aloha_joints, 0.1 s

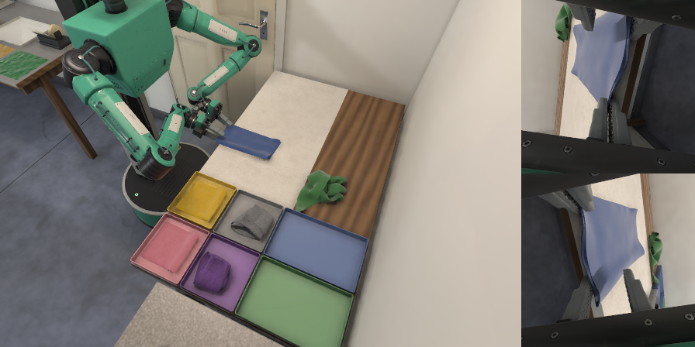R joints 60 18 -120 123 -18 -103 23, 434 -9 21, 91 13 -40, 41 0 91, 40. L joints 56 32 -121 128 -28 -97 22, 425 88 11, 91 -12 -40, -40 -1 -91, 4. Torso joints 622. Base. Camera 1018 -821 1013, -26 56 -79, 90 43 0
[0.985, 0.552, -2.107, 2.235, -0.483, -1.701, 0.387, 0.03, 1.051, 0.315, -2.095, 2.146, -0.314, -1.793, 0.409, 0.36, 0.622, 0.000, 0.000, 0.000]

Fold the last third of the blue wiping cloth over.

[0.986, 0.553, -2.107, 2.235, -0.479, -1.699, 0.387, 0.00, 1.058, 0.316, -2.087, 2.151, -0.306, -1.792, 0.402, 0.36, 0.622, 0.000, 0.000, 0.000]
